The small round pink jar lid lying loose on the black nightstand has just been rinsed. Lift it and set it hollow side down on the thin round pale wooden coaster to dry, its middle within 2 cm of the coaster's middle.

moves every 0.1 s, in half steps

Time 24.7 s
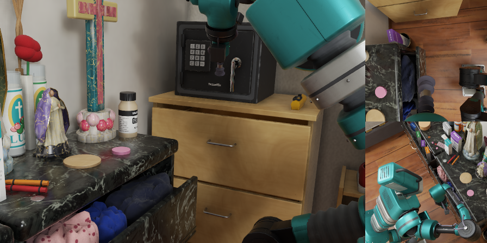C512 R521518476506589545596506474040e538460520

hold
R486506501498498506500
R464514502491496515500
R440524502487492523500
R422534505486490529500
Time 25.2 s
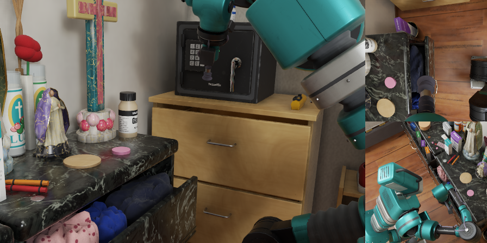C512 R511522476493592539596517477040e539463522

R411540506484490533500e503550518
R409540506484488533500
R410542504482486533500
R412544504482486531500
R414548505481486517500
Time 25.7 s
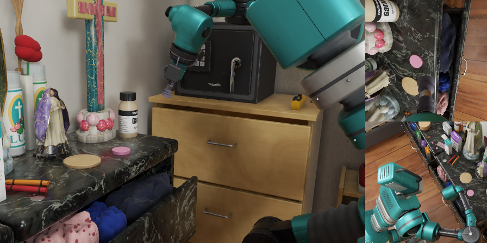C512 R487534478464591521590539483040e540476526

R414550505478484497500e480536497
R416554505481486481500e459532483
R420558505486492473500
R430560504488494467500
R444558502490494465500
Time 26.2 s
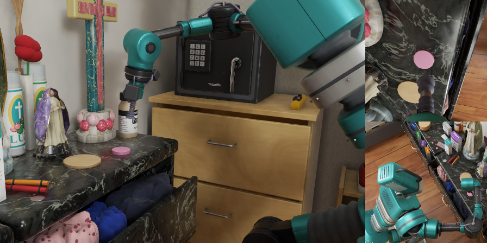C512 R465549479486599504598515487040e527486520

R460548501492496471500
R476538500493498478500
R488522499495498488500
hold
R500502500500500500500
R500500500
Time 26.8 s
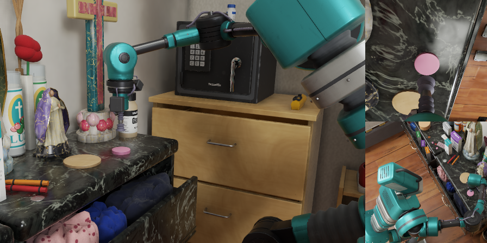C512 R461556479500600500599500489040e519493514

hold
R500516498
R502542498
R502552498
R502546498500500500460
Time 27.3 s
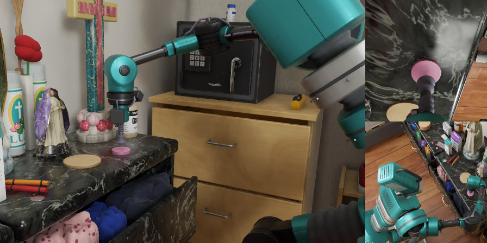C512 R461565479500600500599500489040e519497513

R500534500
R500524500
R500512500
hold
hold
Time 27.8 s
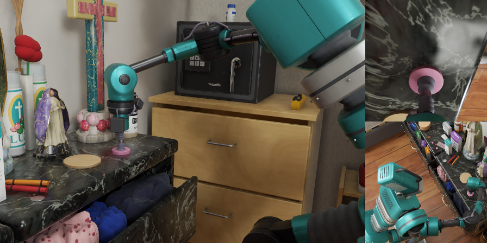C512 R461569479500600500599500489000e518500512

R500486500
R498470498
R493460492
R489460487
R493476492
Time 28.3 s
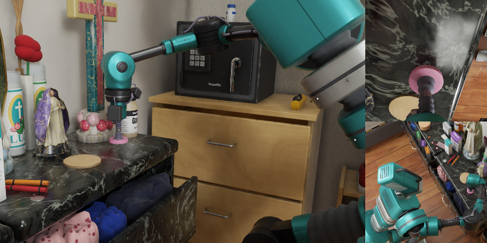C512 R460561477500600500599500488000e517496512

hold
hold
hold
R485494481
R466488460
R450488441e450494443
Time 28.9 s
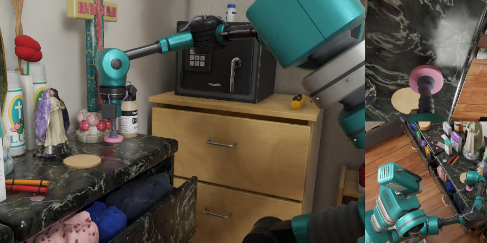C512 R457560474500600500599500489000e514496508

R438494428
R442506432
R455522445
R472534466
R485538483
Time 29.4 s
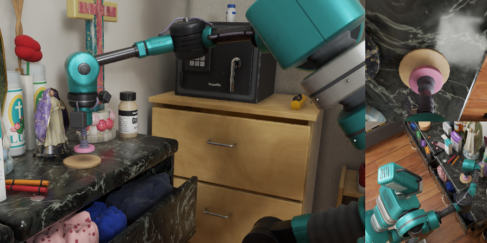C512 R443563457500600500599500489000e502499489

R494530496
R500520498
R500510500
R500504500
hold
hold
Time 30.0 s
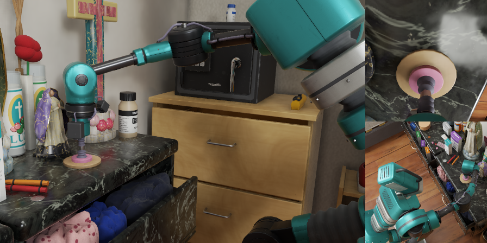C512 R442567456500600500599500489000e502502487

R500502500500500500530
hold
hold
hold
hold
hold
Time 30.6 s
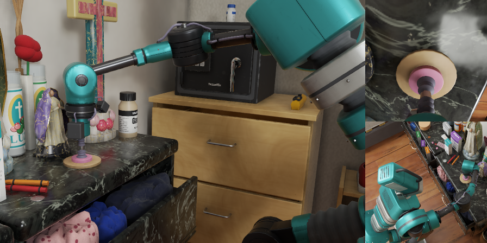C512 R442568456500600500599500489040e502502487

R502494500500500502500
R502484500500500506500
R502466500499500514500
R506448500500500526500
R514436501500500534500
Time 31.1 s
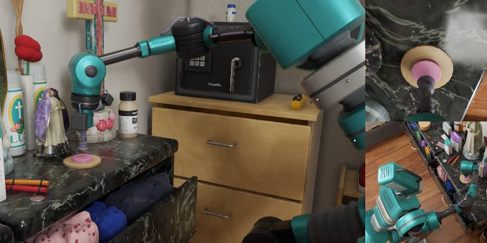C512 R442562456491600500599509489040e504497494

R522430501500500536500
R532430500500500536500
R542434501500500536500
R548442501498500536500
R548452499498500538500
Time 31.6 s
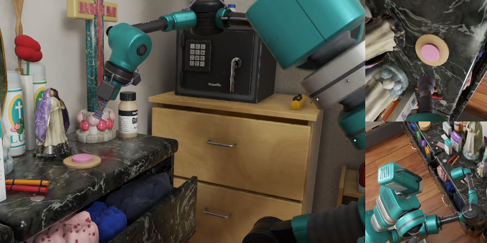C512 R452542457454589499588546488040e515483510

R540466499500500534500
R530478500500500526500e527500524
R518488499499500516500e519512519
R508496501
R502500500
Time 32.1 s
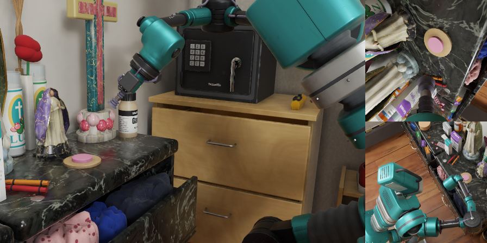C512 R459536456436577499576563488040e522482516

hold
hold
hold
hold
hold
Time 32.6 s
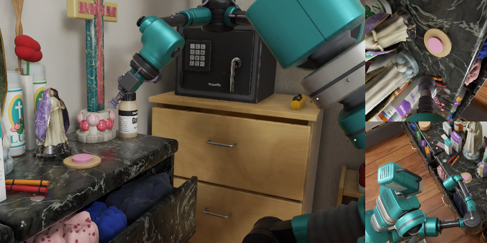C512 R459536456436577499576563488040e522482516

hold
hold
